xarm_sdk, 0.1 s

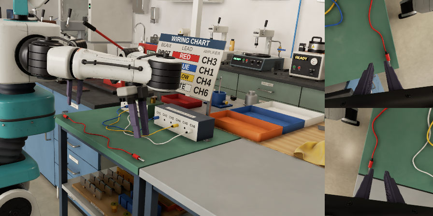R 369 -255 82, 5 -24 -97, 99 15 1, 30. L 374 245 79, 5 24 -97, -99 17 -1, 30. Base. Camera -318 -1102 471, 65 71 -26, 75 -66 6
right.set_servo_cartesian([368.7, -255.5, 82.0, 179.3, 14.3, 98.2])
right.set_gripper_position(197)
left.set_servo_cartesian([374.0, 244.7, 78.8, -179.4, 13.9, -99.4])
left.set_gripper_position(197)
base.move(0.0, 0.0, 0.0)

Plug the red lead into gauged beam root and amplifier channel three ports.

right.set_servo_cartesian([349.7, -262.2, 81.8, 179.9, 14.2, 92.1])
left.set_servo_cartesian([352.9, 252.8, 79.6, -179.7, 13.9, -93.2])
base.move(-0.2, 0.0, 0.0)
